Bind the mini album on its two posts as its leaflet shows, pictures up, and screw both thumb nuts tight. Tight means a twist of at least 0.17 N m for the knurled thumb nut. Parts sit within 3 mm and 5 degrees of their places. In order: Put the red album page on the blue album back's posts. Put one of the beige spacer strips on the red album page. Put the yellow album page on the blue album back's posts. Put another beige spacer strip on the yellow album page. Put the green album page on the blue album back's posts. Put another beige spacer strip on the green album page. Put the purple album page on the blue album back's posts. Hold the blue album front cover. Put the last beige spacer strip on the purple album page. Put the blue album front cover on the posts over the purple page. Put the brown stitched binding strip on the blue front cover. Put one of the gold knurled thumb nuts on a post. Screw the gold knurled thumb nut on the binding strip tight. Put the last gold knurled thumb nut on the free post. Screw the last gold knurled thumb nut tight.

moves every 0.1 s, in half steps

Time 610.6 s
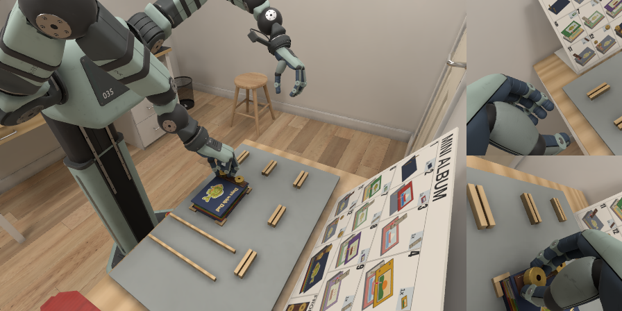C539 R484622381500600500598500482017t512523605i520552605m505553605r492536547e440515355 L530588423477591465417500556030t513482604i518439605m503439605r489439602e481524509

R498500496500594500500
R499500498500592500500e528532575
R498502496500586500500e527544547
R498502496500574500500
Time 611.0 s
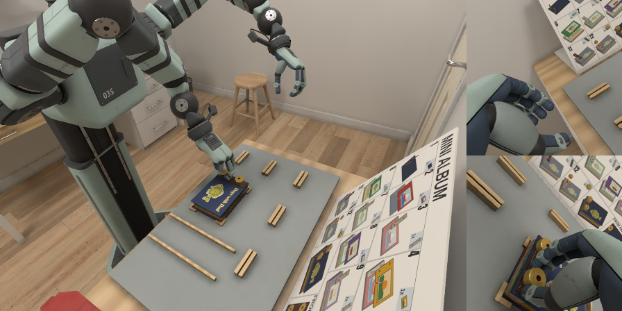C539 R484622381501600500568500427017t511522605i520552605m506553605r492536547e446521370 L530588423477591464417500556030t513482604i518439605m503439605r489439602e481524509

R498500496500556500500t503517495
R497500499500536500500t503514496i499495499m500495498
R497500499501518502500t501505499i500498500m500498500
Rt500499500i500501500m500501500
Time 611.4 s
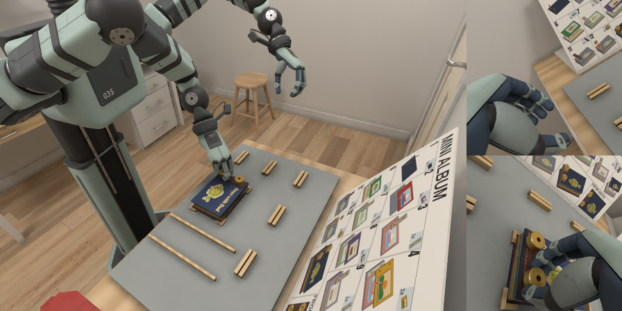C539 R484622381501600500545500410018t511522605i521552606m506554606r492536547e448524374 L530588423477591465417500556030t513482604i518439605m503439605r489439602e481524509

hold
R497502499
Rt501500500i500501500m500501500
Rt500498500i500503500m500503500
Rt501494500i500508500m500507500r500499502
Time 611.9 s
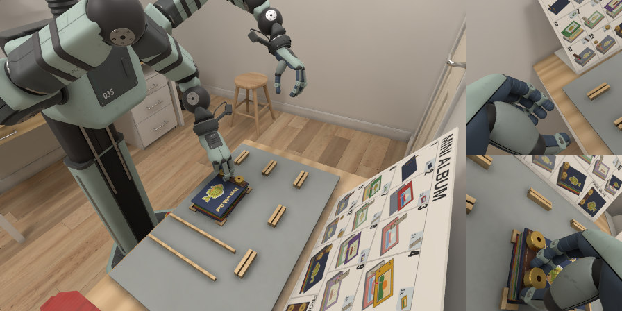C539 R484622381500600501544500410023t511520605i521554605m506556605r492536547e448524374 L530588423477591465417500556030t513482604i518439605m503439605r489439602e481524509

Ri500508500m500507500r500499504
Rt501497500r500499504
Rt501500500i499502500r500499505
Rr500499504
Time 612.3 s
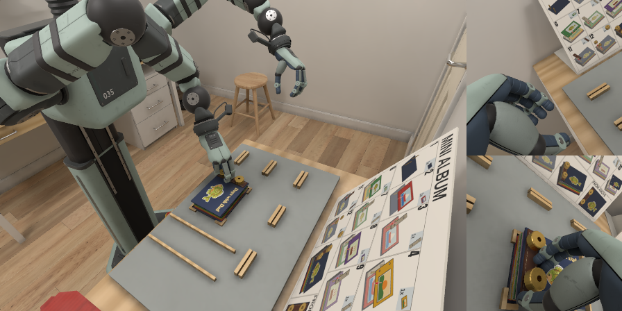C539 R484622381500600501544501410034t512515605i520562605m506562605r492534552e448524374 L530588423477591465417500556030t513482604i518439605m503439605r489439602e481524509

R497498499500498500500r500500503
R497494499499484498500r500500502
R496490497499464498500
R496492497500434500500
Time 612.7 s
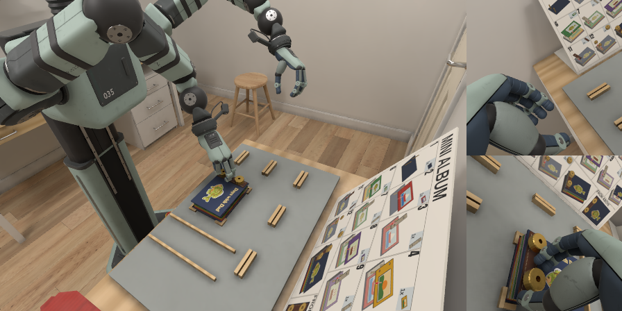C539 R484621381501600500555500417034t513516605i520562605m506563605r492534555e447522373 L530588423477591465417500556030t513482604i518439605m503439605r489439602e481524509

R497496499500408500500
R496498500500398500500t500501500
R495500498500398500500e466470417
R496500497500406500500e460466437
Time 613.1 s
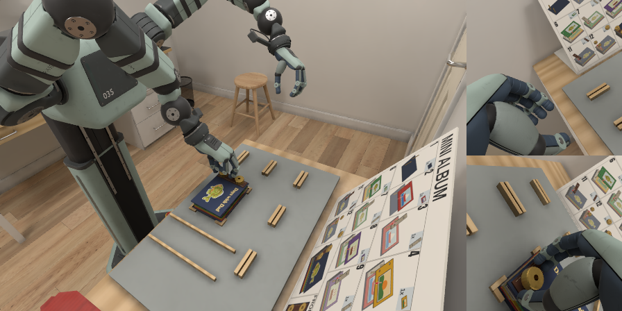C539 R484621381500600500596500471033t513516605i520562605m506563605r492534555e441515358 L530588423477591465417500556030t513482604i518439605m503439605r489439602e481524509

R500498500502408499500e461480430
R501496502502410499500
R500496500502406499500
R497498499502400499500
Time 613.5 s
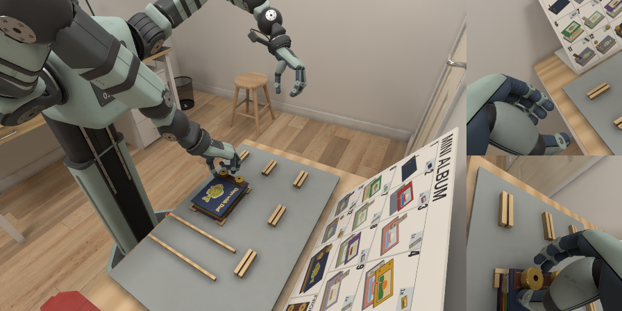C539 R484621381500600499593500536033t513517605i520562605m506563605r492534555e434514343 L530588423477591465417500556030t513482604i518439605m503439605r489439602e481524509

R497498499502394499500
R498500501500390500500
R498500501500386500500
R496500502500386500500
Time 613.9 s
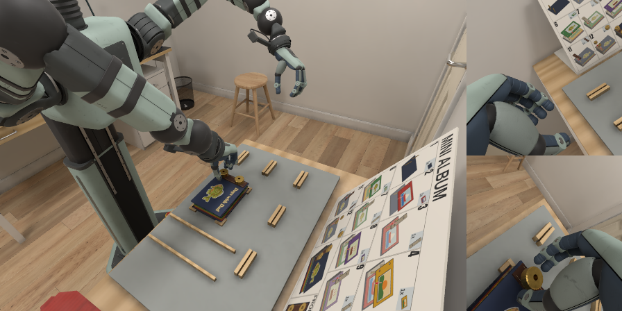C539 R484621381500600500540500592033t513517605i520562605m506563605r492534555e435519339 L530588423477591465417500556030t513482604i518439605m503439605r489439602e481524509

R497500499500388500500
R496500497500388500500
R495498498500388500500
R496498500500386500500
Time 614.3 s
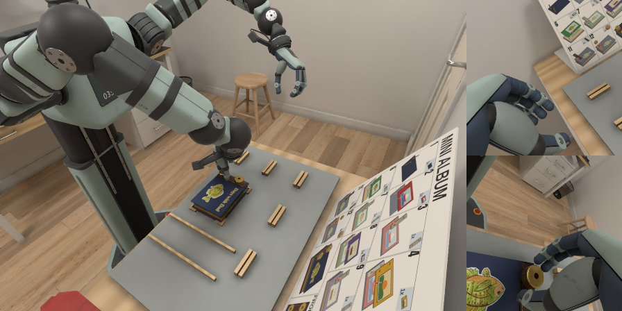C539 R484621381501600500459500591033t513517605i520562605m506563605r492534555e444526349 L530588423477591465417500556030t513482604i518439605m503439605r489439602e481524509

R494500501498388501500
R494500501498392501500
R495498498498412501500
R495498498500438500500
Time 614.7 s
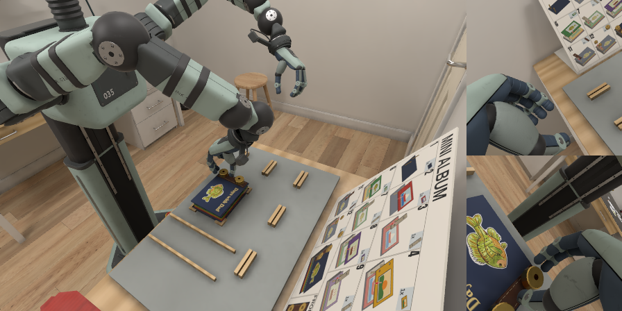C539 R484621381501600500408500538033t513517605i520562605m506563605r492534555e451532366 L530588423477591465417500556030t513482604i518439605m503439605r489439602e481524509

R496498497500468500500
R496498497500488500500
hold
hold
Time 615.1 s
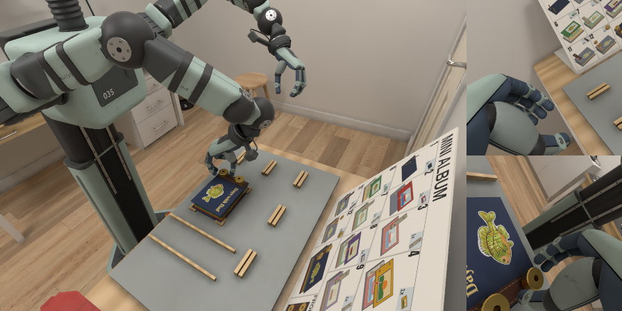C539 R484621381500600501403500524033t513517605i520562605m506563605r492534555e451533370 L530588423477591465417500556030t513482604i518439605m503439605r489439602e481524509

R497500499t500503500i500499500m500498500
Rt500506500i500495500m500495500
Rt500507500i500495500m500495500
Rt500506500i500495500m500494500
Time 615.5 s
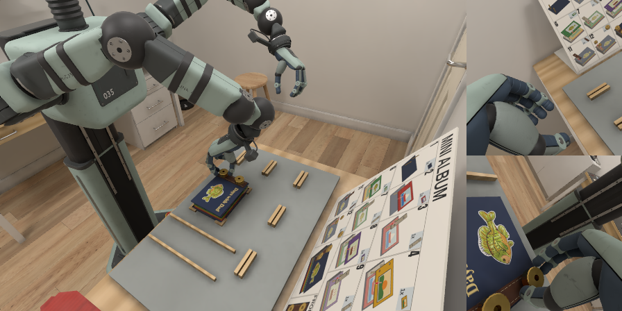C539 R484621381500600500403500524023t513522605i520558605m506558605r492534555e451533370 L530588423477591465417500556030t513482604i518439605m503439605r489439602e481524509

Ri500495500m500494500
Rt500500499i500495500m500494500
Rm500500499
R496502500500508500500t500509498i500498499m499497498
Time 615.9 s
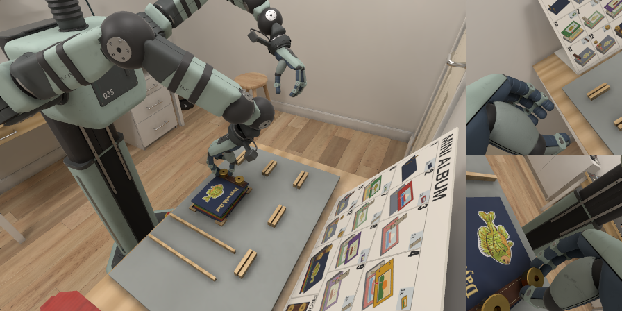C539 R484621381500600500403500525021t513521605i520554606m506555606r492534555e451533370 L530588423477591465417500556030t513482604i518439605m503439605r489439602e481524509

R496504500498520501500t501516497i500497499m499495498r500500498
R496504500498542501500t501517496i499496498m500494498
R496504500500562500500t502517495i499494498m500493498r500500497
R496502500502580499500
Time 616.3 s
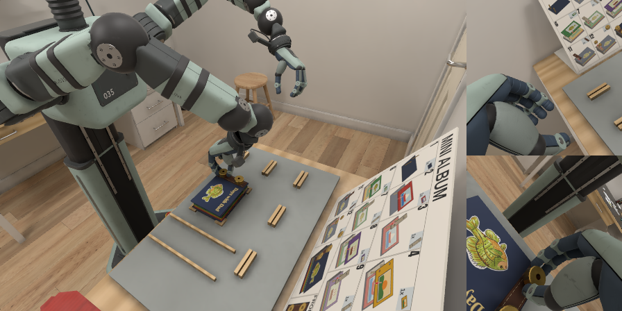C539 R484622381500600500417500556017t512524605i520554605m505555605r492534553e450532363 L530588423477591465417500556030t513482604i518439605m503439605r489439602e481524509

R496502500500592500500r500500498
R496502502500600500500i499493498r500500498e469478419
R496502502500602500500
R496502502502600499500t503516495m500493497r500500498
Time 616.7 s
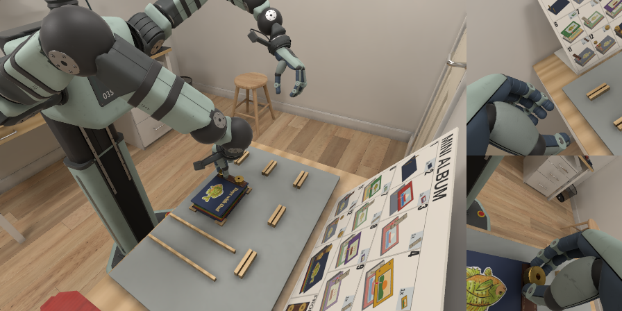C539 R484622381500600499475501597017t512524605i521554605m505555605r492534551e444526348 L530588423477591465417500556030t513482604i518439605m503439605r489439602e481524509

R498502501500600500500
R498502501500600500500r500500498
R498502501500600500500
R498502501500600500500
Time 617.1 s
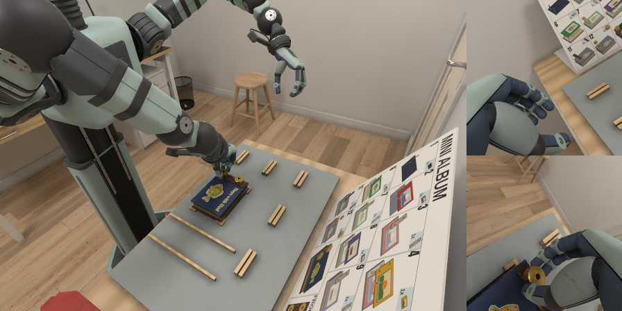C539 R484622381499600500545501589017t512524605i521554605m506554605r492534548e435520338 L530588423477591465417500556030t513482604i518439605m503439605r489439602e481524509

R500502500500602500500r500501499
R500500500500602500500
R500500500499600498500
R500502500499598498500e521486552
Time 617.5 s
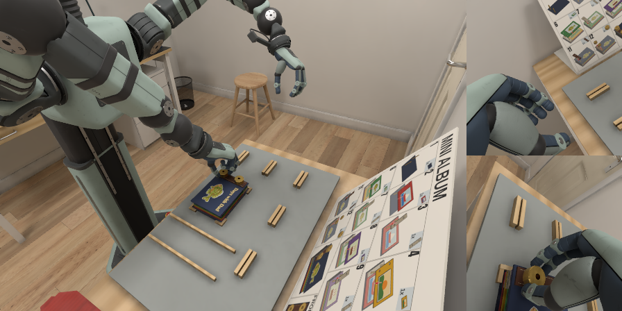C539 R484622381499600500593501536017t512524605i521554605m506554605r492535548e434515341 L530588423477591465417500556030t513482604i518439605m503439605r489439602e481524509

R499502498499594498500t503516495r499501499e528506544
R499502498499592498500e538528541
R501502497499590498500e546528566
R501502497498592501500
